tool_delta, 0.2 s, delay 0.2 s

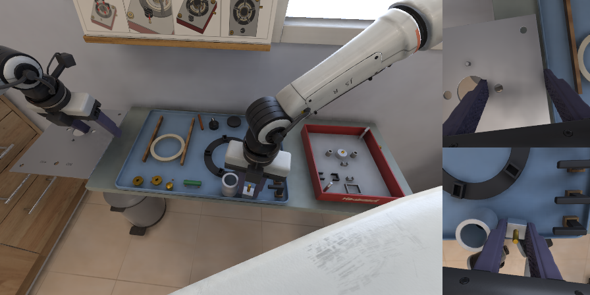R 74 484 234, -1 100 1, 96 1 -27, 29. L -351 427 395, 3 95 31, 99 0 -10, 81. Base. Head -20 52. Camera 516, 0 79 62, 100 0 0

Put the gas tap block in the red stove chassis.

R500502500498500500471 L500500499501500500490 B500500500 E500500
